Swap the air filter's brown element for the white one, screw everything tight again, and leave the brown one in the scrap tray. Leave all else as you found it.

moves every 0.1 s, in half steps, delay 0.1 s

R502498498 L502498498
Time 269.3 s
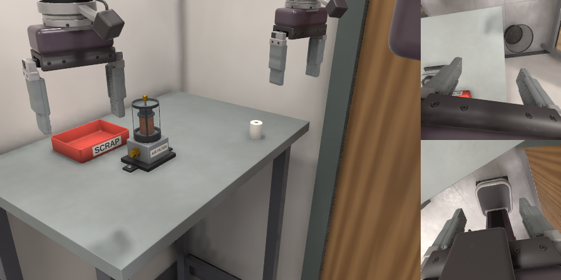C525 R541550435500600500580500560094e570431420 L454550377500600500420500439094e491436361

B502501504
B507502514
L502498500 B513504527
R500500502 B519507540
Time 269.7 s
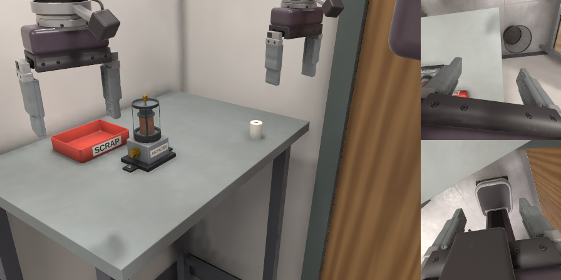C525 R537549434500600500578500562094e568431420 L453550374500600500422500437094e489436359

L498500502 B525510552
B530512562
B533513569
B535514574
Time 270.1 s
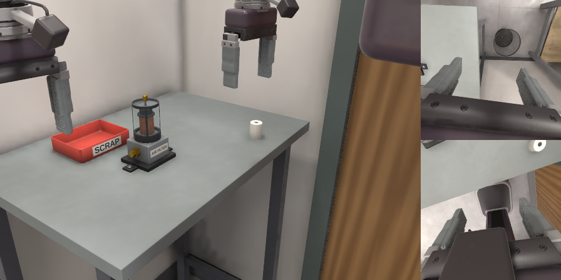C525 R514550430500600500567500574094e548431420 L440550356500600500433500425094e480436349

B537514577
B537514576
B534514571
B531513566
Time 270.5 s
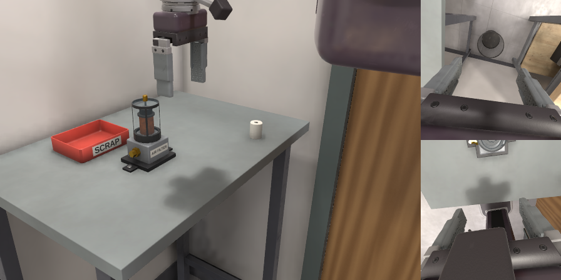C525 R483550417500600500549500587094e520431415 L427550329500600500452500412094e468436330

B528511559
B523508548
B517506535
B511504522
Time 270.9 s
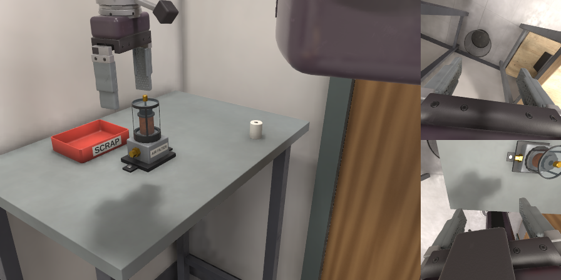C525 R463550402500600500534499594094e498431406 L422551307500600500467500406094e463435314

hold
hold
R507498506 L507496506500506500488 B500500500
R520498523 L511498525500534500500
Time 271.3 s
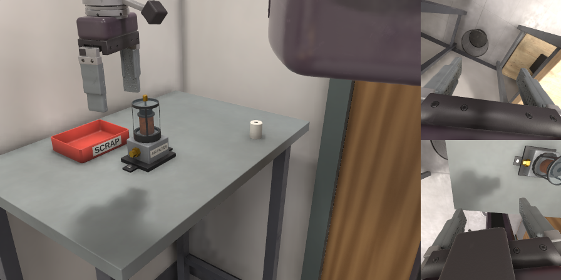C525 R461550400500600500532500595094e494431404 L422550304500600500468500405094e462435311

R535500546 L515500552500564500500
R556500573 L523500583500580500500
R572498593 L533498605500582500500
R584498604 L540498617500582500500
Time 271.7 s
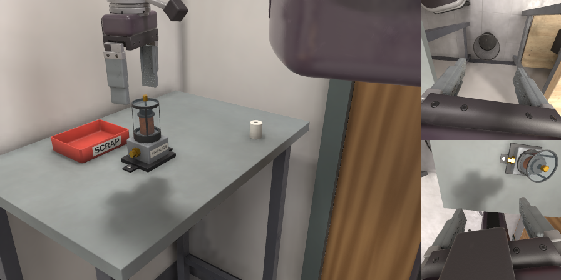C525 R469550412500600500532500595094e495428410 L426551316500600500429500430082e462434317

R587498607 L542498619500582500500
R584498604 L540498619502580500500
R584498606 L541500621502582500500
R582500606 L539500621502582500500
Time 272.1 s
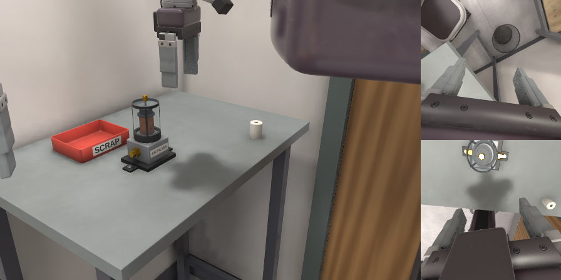C525 R487550434499600500532501595094e501425427 L434551342500600499402499482082e465431333

R584500606 L539500621502582498500
R584498604 L539500621502580498500
R579496599e566500582 L539500621502580498500
R568496590e568502566 L539498621502582500500
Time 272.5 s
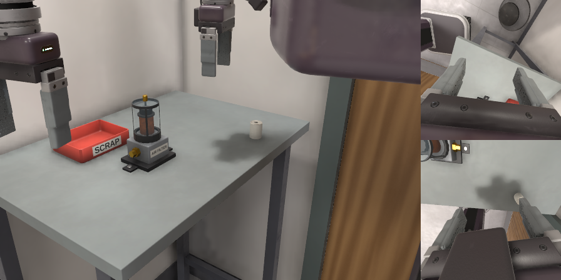C525 R505550456500600500532500595094e511424447 L443551368500600499409500542082e471432351

R555496577e559502550 L540500619502582500500
R541494558500500500500e546502534 L538500619502582498500
R530496541e534502522 L537500621502582498500e518514541
R518496520 L538500619502582498500e533526566
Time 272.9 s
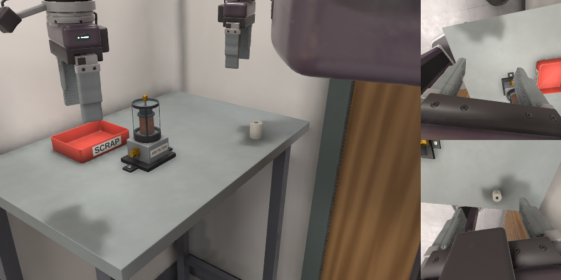C525 R516550471500600499532501595094e524424459 L451551394500600499450501587082e478435366

L538500619502582500500
R502498498 L536500616502580498500
L536500610502580498500
L530500597502580498500
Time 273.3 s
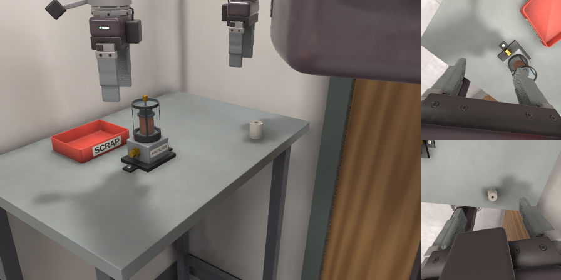C525 R518550473500600500532500595094e526424461 L459552419500600499509501600082e486442380

L525500581502580498500
L519498561502582498500
L513498544504576501500
L507498524504548501500
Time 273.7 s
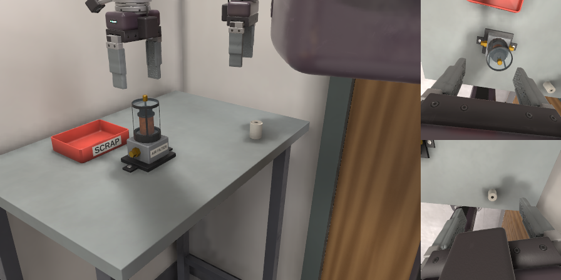C525 R518550473500600500532500595094e526424460 L464552435500600499564501577082e491450388

L503498507502518500500
hold
hold
hold
hold
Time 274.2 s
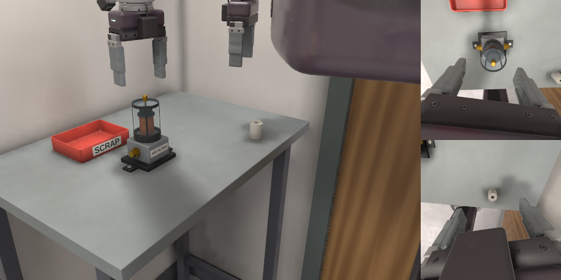C525 R518550473500600500532500595094e526424460 L465552437500600500574500567082e492452389

L503496497
R501496496 L503496495
hold
hold
R503498497
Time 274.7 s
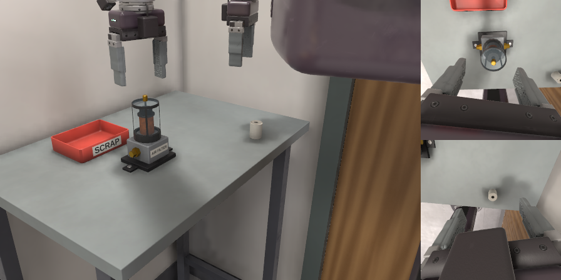C525 R517550473500600500532500595094e526424460 L465552437500600500574500567082e492451389

hold
L504512499
L508538500
L510562500
L508574502
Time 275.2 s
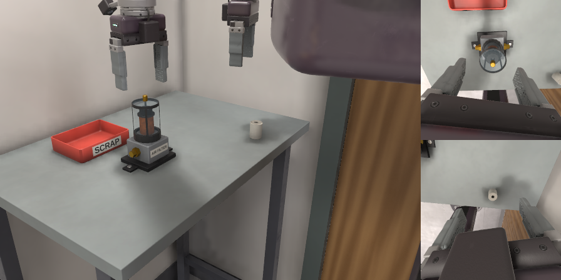C525 R518550473500600500532500595094e526424460 L466556437500600500574500567082e492454390

L504572499
L503556497
L500536498
L500516498
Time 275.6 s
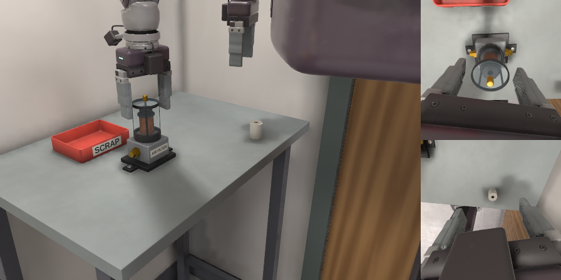C525 R518550473500600500532500595094e526424460 L467570437500600499574501567082e491467392

hold
hold
L501498496500500500460
L501498496500500500460
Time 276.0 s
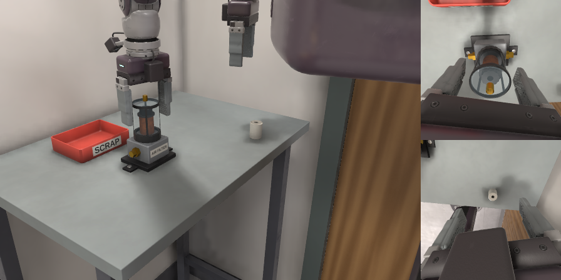C525 R518550473500600500532500595094e526424460 L467572438500600500574500567082e491469392

L502498498500500500460
L502498498500500500490
L502498498500492500490
L502496498500450500490
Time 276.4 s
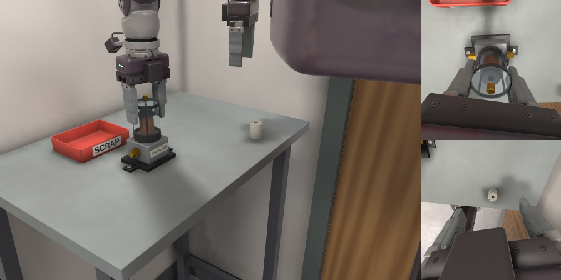C525 R517550473500600500532500595094e526424460 L467572437500600500574500567055e491469392

L502496498500404500500
L500496498500382500500
L500496498500378502500
L501496496500380502500
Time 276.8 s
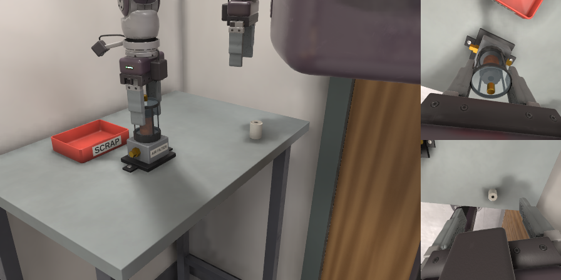C525 R518550473500600500532500595094e526424460 L467572437500600500525500597055e491469392

L501496496500382502500
L501496496500380502500
L501496496500378502500
L501496496498380502500
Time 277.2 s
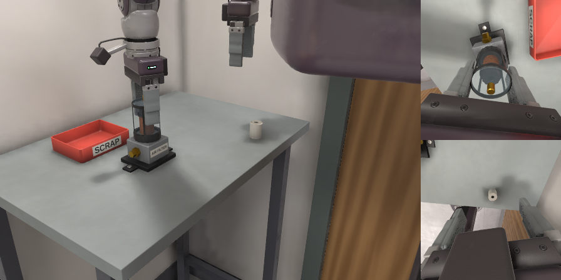C525 R518550473500600500532500595094e526424460 L467572438500600500441500581055e491468391

L501496496498382500500
L503496497500380500500
L503496497500380500500
L503496497498382500500
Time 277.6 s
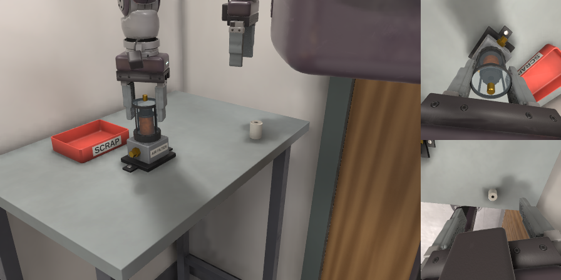C525 R518550473500600500532500595094e526424460 L466572438500600500400500504055e491469391

L503496497498380500500
L503496497500378500500
L503496497500380500500
L503496497500380500500
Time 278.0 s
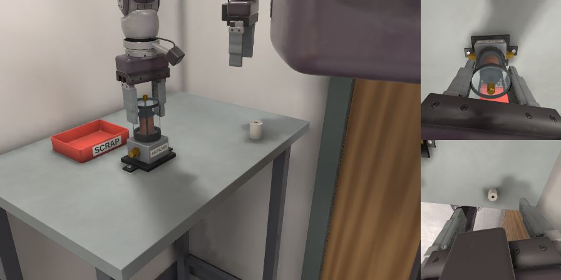C525 R518550473500600500532500595094e526424460 L466572438500600500434500425055e491469391

L503496497498380500500
L503496497498380500500
L503496497498380500500
L503496497498380500500
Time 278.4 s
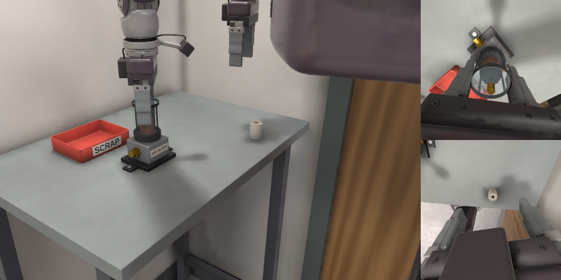C525 R518550473500600500532500595094e526424460 L466572438500600501517500401055e491469391

L503496497498380500500
L503496497498380500500
L503496497498380500500
L503496497498382500500
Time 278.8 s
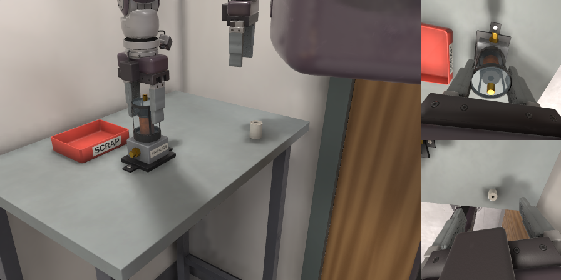C525 R518550473500600500532500595094e526424460 L466572437500600501588500452055e491468391

L503496497498388500500
L503496497498430500500
L503496497498474500500
hold
